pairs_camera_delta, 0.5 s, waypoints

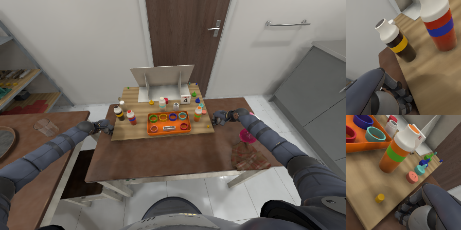R 285 59 843, 0 64 77, -47 -68 56, 0, tips 13 47 123, 23 49 125, 2 48 123, -10 40 61, -21 40 55. L -402 108 803, 0 64 77, 9 76 -64, 0, tips 15 -37 125, 24 -50 126, 6 -51 125, -10 -40 66, -21 -39 59. Base. Camera 702, 0 -64 -77

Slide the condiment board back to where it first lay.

R: position x=-1 y=-1 z=+1 thumb thumb_x=+5 thumb_y=+21 thumb_z=-10 index index_x=-3 index_y=-12 index_z=-6 middle middle_x=+2 middle_y=-9 middle_z=-4 ring ring_x=+0 ring_y=+1 ring_z=-4 little little_x=+0 little_y=+1 little_z=-4 | L: position x=+0 y=+1 z=+1 thumb thumb_x=+3 thumb_y=-26 thumb_z=-11 index index_x=-3 index_y=+11 index_z=-5 middle middle_x=-1 middle_y=+11 middle_z=-6 ring ring_x=+0 ring_y=+0 ring_z=-3 little little_x=+0 little_y=+0 little_z=-3 | base forward=+0 left=+0 turn_left=+0.0
